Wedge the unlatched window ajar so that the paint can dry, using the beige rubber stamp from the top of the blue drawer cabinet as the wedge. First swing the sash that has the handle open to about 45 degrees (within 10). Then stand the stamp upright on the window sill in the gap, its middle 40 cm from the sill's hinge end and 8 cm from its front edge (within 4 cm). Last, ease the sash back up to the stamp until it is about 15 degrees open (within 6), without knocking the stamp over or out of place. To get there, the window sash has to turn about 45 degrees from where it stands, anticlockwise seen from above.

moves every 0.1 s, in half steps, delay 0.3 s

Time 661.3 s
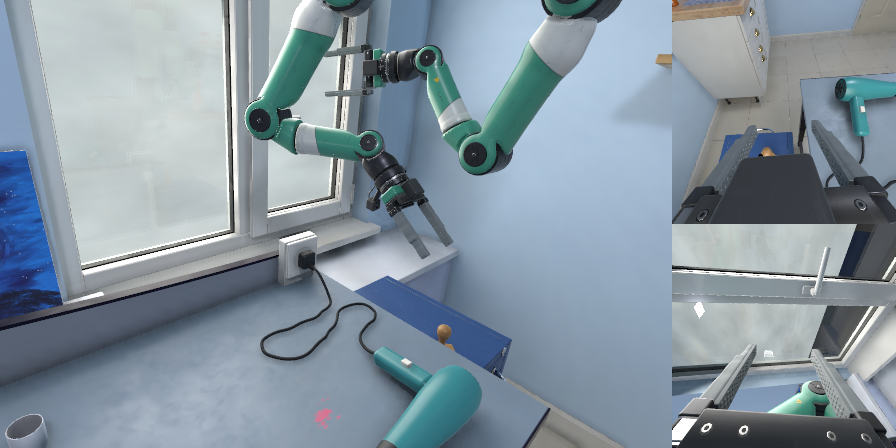C522 R493501505408516537512598488080e580532450 L556577420555564447431500428080e464526470

Re470536535 L500548500e497558499
Re471530533 L500544500e498552501
Re475524528 L500540500e500546500
Re478520525 L500536500e500538500
Re483516521 L500534500e500532500
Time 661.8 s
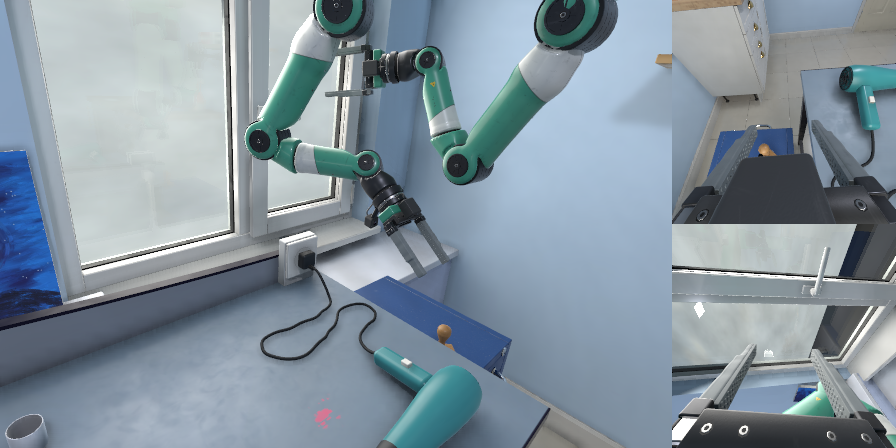C522 R493502505408516537512598488080e574540456 L556587420555564447431500428080e464537470

R500502500e484514518 L500530500e500528500
Re487512515 L500526500e500524500
L500520500e500520500
L500516500e500516500
L500512500e500512500
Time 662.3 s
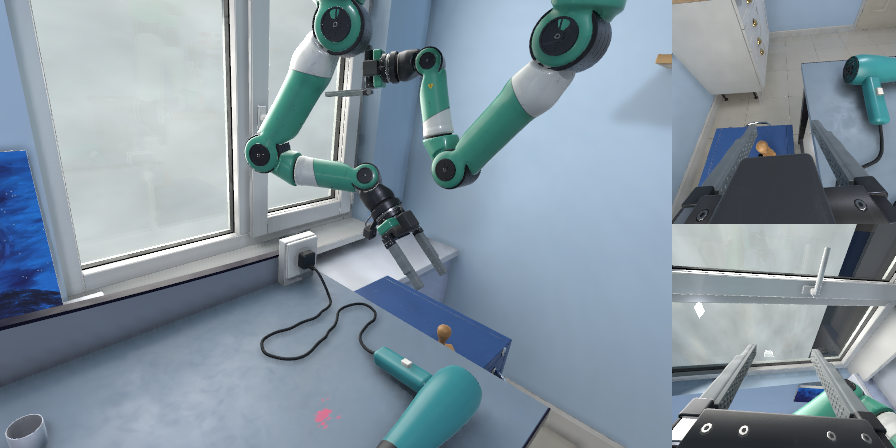C522 R493502505408516537512598488080e570544461 L556594420555564447431500428080e464545470

hold
hold
hold
hold
R500506509
